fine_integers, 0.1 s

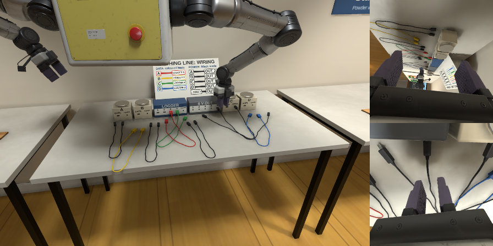R 355 -389 825, 0 0 -100, 39 -92 1, 24. L 223 384 1029, 8 -46 -88, 99 17 0, 94. Base. Camera -706 -210 1270, 88 3 -47, 2 -100 -2
35453,-38871,82517,30758,6167,59,2376,22271,38392,102904,17603,20894,-4381,9400,0,0,0

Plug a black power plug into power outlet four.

35273,-34450,82517,30513,7516,-47,2376,22272,38410,102936,17603,20891,-4379,9400,-1,-1,-3
